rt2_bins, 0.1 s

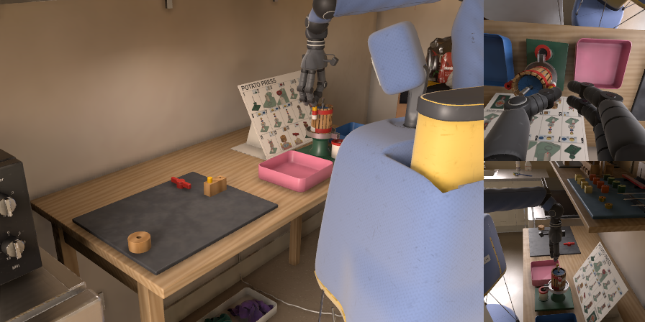R 617 -76 240, 0 0 -100, -42 91 0, 9, tips 0 -16 176, 15 15 178, -15 15 178. Base. Camera -750 775 645, 85 -36 -37, -39 -92 0

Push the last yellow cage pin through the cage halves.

0 125 133 127 128 128 128 224 128 121 128 128 135 128 128 135 128 128 128 128
